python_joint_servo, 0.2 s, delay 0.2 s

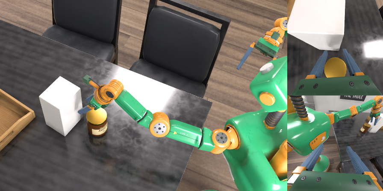R joints 118 44 -86 79 -16 96 -65, 279 -50 243, -42 73 -53, 85 52 4, 80. L joints 101 61 -44 35 -139 89 5, 408 577 127, 41 37 -84, 70 -71 2, 52. Torso joints 729. Camera -397 743 1349, 52 -27 -81, -36 -93 7
right.servo_j([2.064, 0.761, -1.504, 1.378, -0.282, 1.674, -1.138])
right.gripper.move(0.080)
left.servo_j([1.758, 1.070, -0.770, 0.603, -2.435, 1.555, 0.090])
left.gripper.move(0.052)
torso.move(0.729)

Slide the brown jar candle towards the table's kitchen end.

right.servo_j([2.063, 0.759, -1.504, 1.376, -0.281, 1.675, -1.138])
left.servo_j([1.777, 1.036, -0.785, 0.526, -2.467, 1.501, 0.086])
